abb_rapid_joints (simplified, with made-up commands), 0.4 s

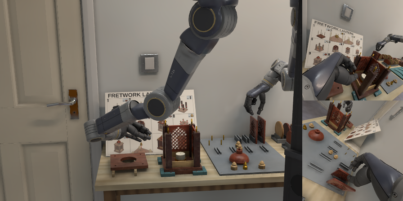R joints 43 42 -1 46 38 -95 -101, 490 -431 148, 2 0 -100, 50 87 1, 17, tips 15 30 125, 23 63 125, 6 62 125, -10 40 66, -21 39 59. L joints 21 39 11 23 62 -94 -60, 501 166 146, -36 -79 -49, -83 51 -22, 11, tips 15 -34 124, 21 -60 126, 4 -60 125, -12 -60 122, -28 -62 109. Torso joints 771. Base. Camera -661 887 581, 82 -53 -21, -54 -84 -3
T_ROB_R: MoveAbsJ [42.8,42.0,-1.5,45.9,37.9,-94.8,-101.3], v10, fine, tool0;
T_ROB_R: g_MoveTo 17.2;
T_ROB_R: Set_thumb [14.9,30.4,124.5];
T_ROB_R: Set_index [23.4,62.8,125.1];
T_ROB_R: Set_middle [6.2,62.5,125.1];
T_ROB_R: Set_ring [-10.1,40.2,66.4];
T_ROB_R: Set_little [-21.3,39.4,59.2];
T_ROB_L: MoveAbsJ [21.4,38.5,11.2,23.5,62.4,-94.4,-60.1], v10, fine, tool0;
T_ROB_L: g_MoveTo 10.9;
T_ROB_L: Set_thumb [15.1,-33.7,124.3];
T_ROB_L: Set_index [21.0,-59.7,125.8];
T_ROB_L: Set_middle [4.1,-59.6,125.1];
T_ROB_L: Set_ring [-12.5,-60.2,121.8];
T_ROB_L: Set_little [-27.8,-62.4,109.4];
Set_torso [770.8];
Set_base [0.0,0.0,0.0];

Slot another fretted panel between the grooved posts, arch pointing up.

T_ROB_R: MoveAbsJ [42.3,42.7,-1.8,41.8,37.6,-92.3,-103.0], v50, fine, tool0;
T_ROB_R: Set_thumb [14.9,29.7,124.4];
T_ROB_R: Set_index [23.4,62.8,125.0];
T_ROB_R: Set_middle [6.2,62.0,125.0];
T_ROB_R: Set_ring [-10.2,41.0,67.0];
T_ROB_R: Set_little [-21.0,39.5,59.3];
T_ROB_L: MoveAbsJ [21.4,38.5,11.2,23.4,62.4,-94.4,-60.1], v10, fine, tool0;
T_ROB_L: g_MoveTo 10.5;
T_ROB_L: Set_thumb [15.2,-33.8,124.3];
T_ROB_L: Set_index [21.0,-59.6,125.8];
T_ROB_L: Set_middle [4.1,-59.2,125.6];
Set_base [-0.1,0.0,0.0];
